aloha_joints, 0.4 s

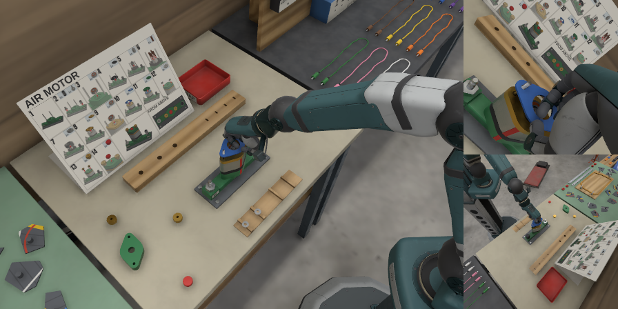R joints 43 20 113 11 -4, 471 -362 137, -3 -2 -100, 77 -64 -1, 1, tips 18 34 107, 19 55 108, 7 45 64. Torso joints 630. Base. Camera 514 238 964, -2 -58 -82, -100 3 0
[0.745, 0.348, 1.966, 0.192, -0.068, 0.01, 0.018, 0.034, 0.107, 0.019, 0.055, 0.108, 0.007, 0.045, 0.064, 0.630, 0.000, 0.000, 0.000]

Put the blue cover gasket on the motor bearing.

[0.744, 0.350, 1.971, 0.184, -0.067, 0.00, 0.018, 0.036, 0.105, 0.019, 0.051, 0.106, 0.007, 0.045, 0.064, 0.630, 0.000, 0.000, 0.000]
